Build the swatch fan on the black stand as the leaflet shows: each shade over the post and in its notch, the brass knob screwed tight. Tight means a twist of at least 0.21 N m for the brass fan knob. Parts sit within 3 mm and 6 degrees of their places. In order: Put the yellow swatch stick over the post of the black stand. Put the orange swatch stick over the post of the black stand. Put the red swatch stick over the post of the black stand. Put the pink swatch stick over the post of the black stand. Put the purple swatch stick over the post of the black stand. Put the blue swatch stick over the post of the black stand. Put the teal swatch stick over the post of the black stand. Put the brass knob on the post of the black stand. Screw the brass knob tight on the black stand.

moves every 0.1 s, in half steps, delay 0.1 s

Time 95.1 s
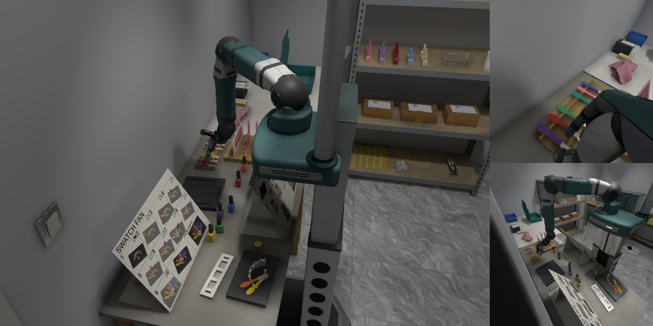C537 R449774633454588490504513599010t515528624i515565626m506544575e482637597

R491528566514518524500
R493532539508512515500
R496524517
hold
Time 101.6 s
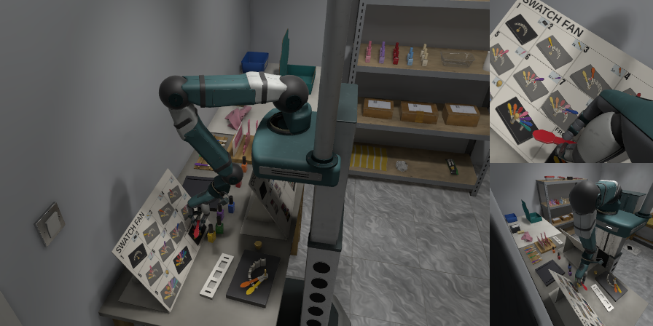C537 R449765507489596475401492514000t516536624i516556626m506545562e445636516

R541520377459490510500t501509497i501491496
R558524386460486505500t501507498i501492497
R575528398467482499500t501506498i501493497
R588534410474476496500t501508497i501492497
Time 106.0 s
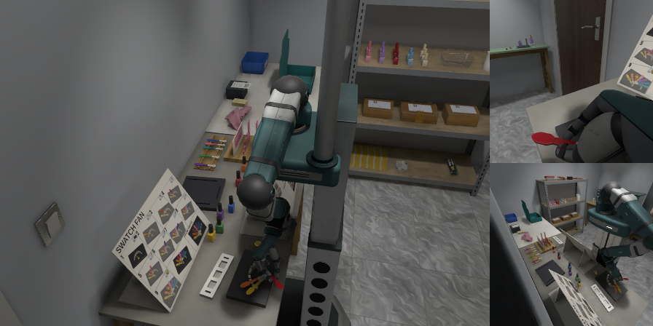C537 R514782462531574440411500455000t515535624i516556626m506544567e501679453

R500504500500498502500t501504499
R502504501508492508500t501503499
R504504501516484515500i500496498m500500501
R508506500519478518500
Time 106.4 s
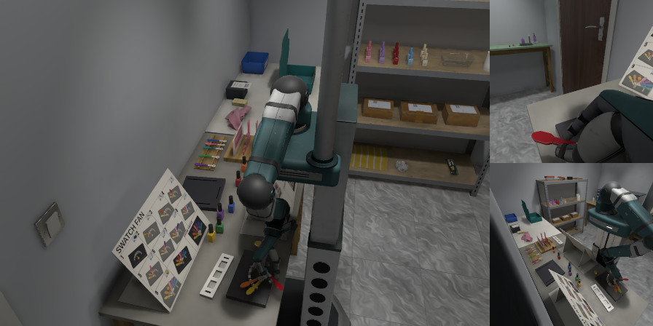C537 R515783462530577444413499451000t516535624i516556626m507544566e502679453

R508506500521478518500t500504499i500497499
R509506502520478516500
R507506503518478514500t501506499i501495499
R505504503511486510500m500500499
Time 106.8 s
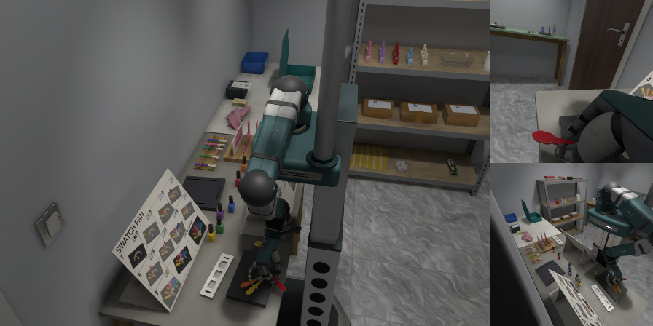C537 R516785463528588461423496437000t516535624i516556626m507544567e503674451

hold
Rt500504499i500496499
Rm500500501
hold
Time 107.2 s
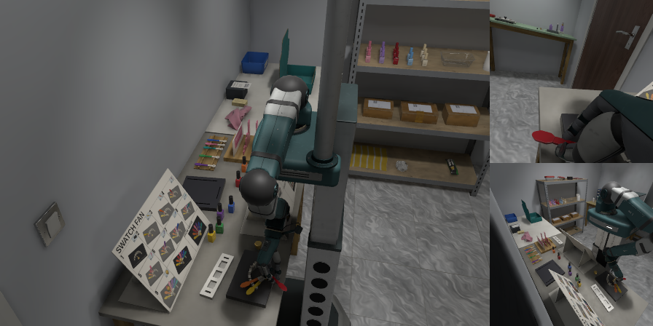C537 R516785463527590465426496433000t516535624i516557626m507544567e503672450

Rt500498500i500503500m500499504
Rt499483503i499520503m499501523
Rt499466502i501532502m498519547
Rt500460498i504539498m496551550
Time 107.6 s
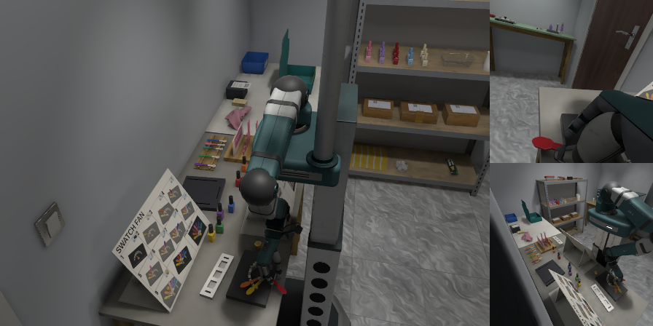C537 R516785463527590464425496433014t515526627i515569629m506542583e503672450

Ri505525497m499560532
Rt500483496i504515497
R500500500i502511497m501519500
Ri501507498m500507500
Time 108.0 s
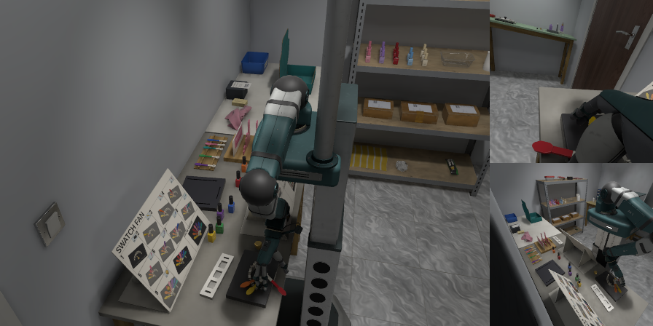C537 R516785463527589464425496433095t515491624i520600626m504602625e503672450

Rm500503500
hold
hold
R503492495510488508500
R506486490522474515500
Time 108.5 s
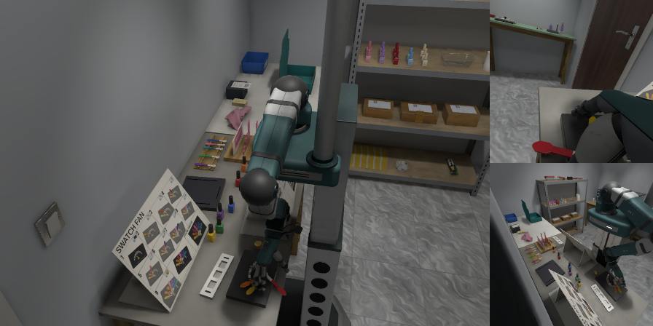C537 R516785463527589464425496433096t515488623i521606624m504606625e503672450

R509486488532460521500
R511488485539448526500
R512490483541440525500
R513492485540438523500
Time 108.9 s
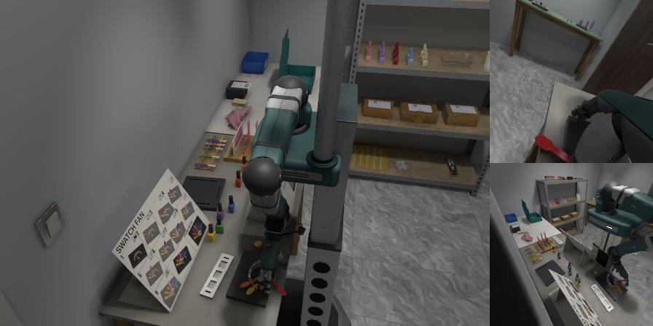C537 R518783462519598491447503415096t515488623i521606624m504606625e506658445

R513494485538436522500
R513496485537436518500
R513496487537434516500
R514498491534432515500
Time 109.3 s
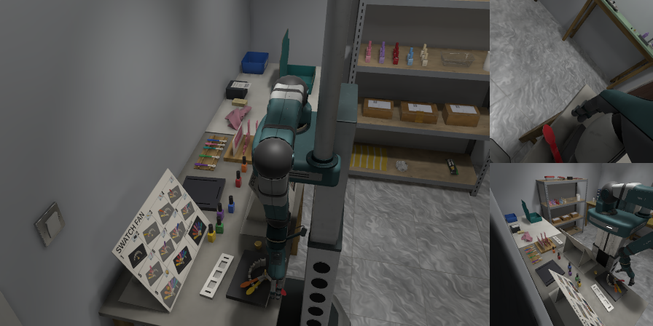C537 R519782460499597524489524403096t515488623i521606624m504606625e513642443

R512500491533432511500
R511500493533434509500
R512504497530436505500
R510510500528440504500
